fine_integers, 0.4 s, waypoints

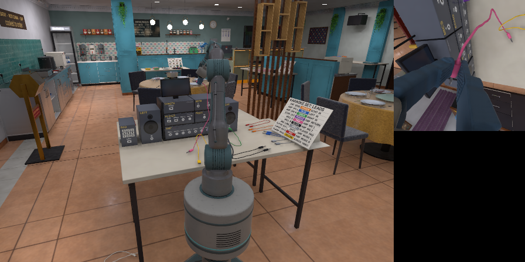R 621 -50 1249, 42 26 -87, -87 38 -31, 11. Base. Camera -931 313 1511, 91 -20 -36, -22 -98 -1
62079,-5032,124905,-15183,21453,-440,1091,0,0,0

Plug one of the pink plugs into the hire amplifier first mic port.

62071,-4887,124907,-15188,21453,-447,0,1,7,3
